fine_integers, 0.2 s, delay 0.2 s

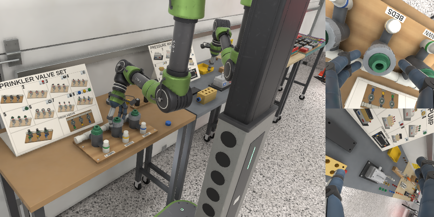R 388 -486 259, 53 -46 -71, 53 -47 71, 126, tips 0 -75 146, 12 74 147, -12 74 147. L 382 213 93, 0 1 -100, -35 94 1, 68, tips 0 43 145, 12 -42 147, -12 -42 146. Camera -433 893 792, 55 -67 -50, -73 -67 11
38822,-48585,25898,21828,9938,4133,12610,0,-7486,14559,1152,7367,14672,-1151,7367,14672,38168,21277,9280,-5500,30896,130,6807,0,4329,14498,1152,-4212,14666,-1151,-4165,14632

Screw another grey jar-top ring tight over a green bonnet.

38825,-48584,25892,21834,9939,4137,12610,0,-7483,14560,1151,7360,14675,-1152,7360,14675,38132,21279,9237,-5516,30920,122,4396,0,3036,14502,1152,-2949,14668,-1151,-2903,14635
